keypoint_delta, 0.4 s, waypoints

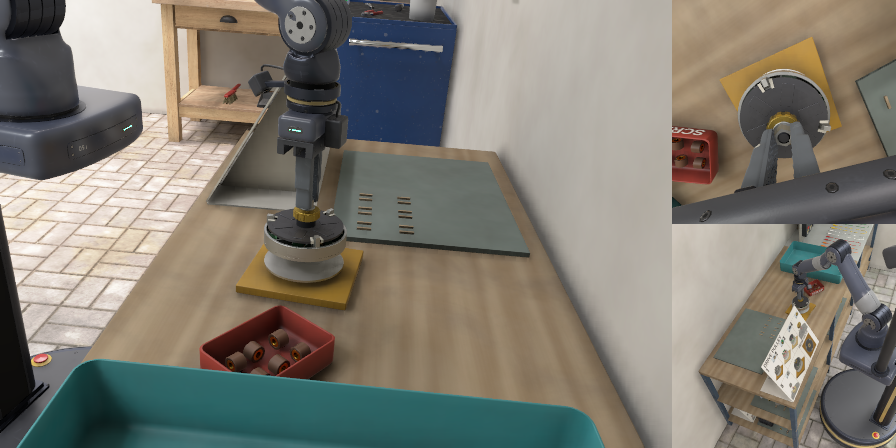R -17 321 741, 0 100 0, 30 0 95, 16. Base. Camera 445, 3 44 90, 100 -7 0

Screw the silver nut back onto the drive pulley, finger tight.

R499499500498500490503500509 B500500500
